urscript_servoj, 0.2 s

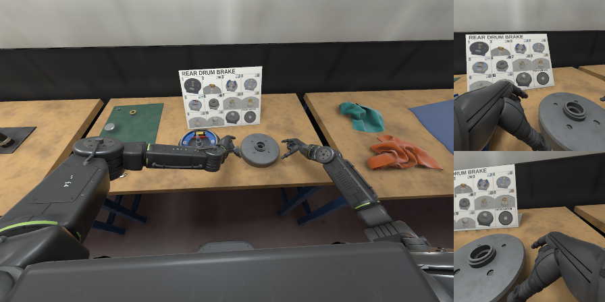R joints 7 42 -13 85 74 -37 20, 545 -299 50, 17 68 -71, 97 -26 -2, 61, tips 13 -11 103, 13 89 104, 5 37 63, -8 33 56, -18 33 50. L joints 68 22 -106 98 1 -52 140, 533 -70 102, 21 -62 -75, -98 -19 -12, 59, tips 12 10 103, 13 -87 104, 5 -36 62, -8 -34 56, -18 -33 50. Torso joints 783. Base. Head -3 54. Camera 126 -5 643, 58 -3 -81, -5 -100 0
servoj([0.1254, 0.7345, -0.2197, 1.4858, 1.2916, -0.6394, 0.3484]) # right
rq_move(62) # right
set_thumb([0.013, -0.011, 0.103]) # right
set_index([0.013, 0.089, 0.104]) # right
set_middle([0.005, 0.037, 0.063]) # right
set_ring([-0.008, 0.033, 0.056]) # right
set_little([-0.018, 0.033, 0.050]) # right
servoj([1.1915, 0.3775, -1.8498, 1.7102, 0.0166, -0.9063, 2.4512]) # left
rq_move(67) # left
set_thumb([0.012, 0.010, 0.103]) # left
set_index([0.013, -0.087, 0.104]) # left
set_middle([0.005, -0.036, 0.062]) # left
set_ring([-0.008, -0.034, 0.056]) # left
set_little([-0.018, -0.033, 0.050]) # left
set_torso([0.783])
set_base([0.000, 0.000, 0.0000])
set_head([-0.0505, 0.9500])

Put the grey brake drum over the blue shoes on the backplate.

servoj([0.1250, 0.7345, -0.2196, 1.4858, 1.2926, -0.6393, 0.3475]) # right
set_ring([-0.009, 0.034, 0.056]) # right
servoj([1.1314, 0.3288, -1.8309, 1.5667, 0.0360, -0.7983, 2.5275]) # left
rq_move(64) # left
set_thumb([0.012, 0.011, 0.103]) # left
set_index([0.013, -0.089, 0.104]) # left
set_middle([0.006, -0.037, 0.062]) # left
set_base([0.000, 0.000, -0.0001])
